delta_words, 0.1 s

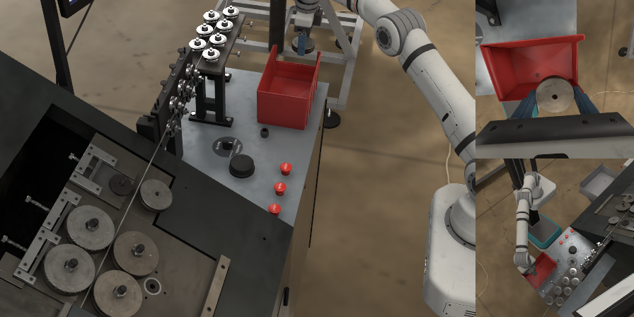R 194 1194 1708, -1 100 0, 25 0 97, 68. Camera 1389, 0 70 72, 100 0 0

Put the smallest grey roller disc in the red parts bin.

R up 2 near 1 tipaway 0 close 9
